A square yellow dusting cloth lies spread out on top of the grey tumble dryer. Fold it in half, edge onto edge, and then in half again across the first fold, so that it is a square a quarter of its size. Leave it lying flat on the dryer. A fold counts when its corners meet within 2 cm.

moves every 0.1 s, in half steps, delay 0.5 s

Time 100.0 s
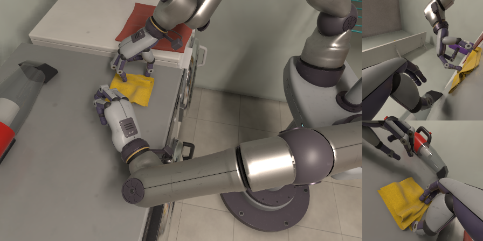C556 R470639382494600499404494473056t517515636i526587638m505588638r489530588 L456628340431544557507583444041t517477637i525420638m505420638r489469588

Rt500478498
Rt500485498
hold
Rt500498500
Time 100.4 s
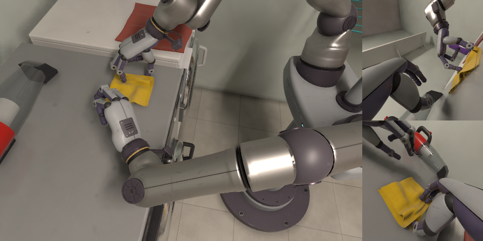C556 R471639382494600499404494473064t517513636i526593638m506593638r489530588 L456628340431544557507583444041t517477637i525420638m505420638r489469588

Rt500502501
Rt500509502i500498500m500498500r500500499
Rt500514503i500495501m500496500r500499496
Rt501519503i500493501m500494500r500498495
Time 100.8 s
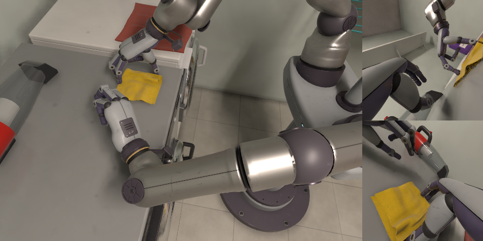C556 R471640382494600499404494473102t516487635i527605638m506605638r489530588 L456628340431544557507583444041t517477637i525420638m506420638r489469588

Rt501518503i500494501m500494500r500499495
Rt501512502i500497500m500497500r500499495
Rt501507501r500499495
Rt501503500i500501499m500501500r500499495
